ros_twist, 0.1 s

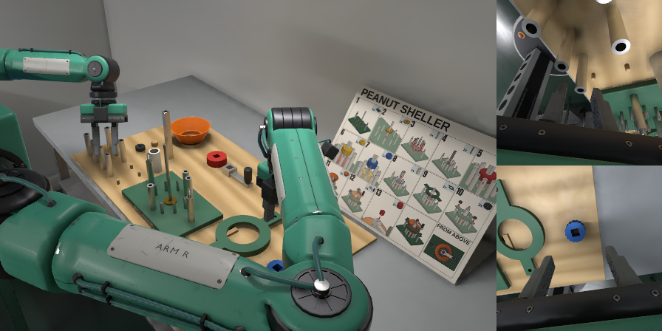R 483 -381 150, 0 0 -100, -17 -98 0, 70. L 467 193 90, -31 -31 -90, 70 -71 0, 33. Camera -71 -777 723, 63 55 -54, 66 -75 1

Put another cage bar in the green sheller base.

right_twist: {linear: {x: 0.000, y: 0.000, z: 0.000}, angular: {x: 0.00, y: 0.00, z: 0.00}}
right_gripper: {position: 0.070}
left_twist: {linear: {x: 0.000, y: -0.001, z: -0.029}, angular: {x: 0.00, y: 0.00, z: 0.00}}
left_gripper: {position: 0.029}
